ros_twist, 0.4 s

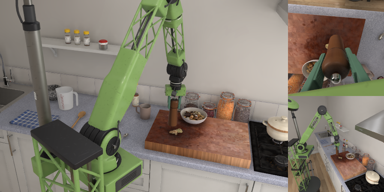R 663 69 1165, 0 0 -100, -71 70 0, 46. Base. Camera -539 -758 1956, 67 59 -45, 67 -74 3

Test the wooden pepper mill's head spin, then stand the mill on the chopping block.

twist: {linear: {x: 0.000, y: 0.000, z: 0.000}, angular: {x: 0.00, y: 0.00, z: 0.00}}
gripper: {position: 0.036}
cmd_vel: {linear: {x: 0.080, y: -0.160}, angular: {z: -0.464}}
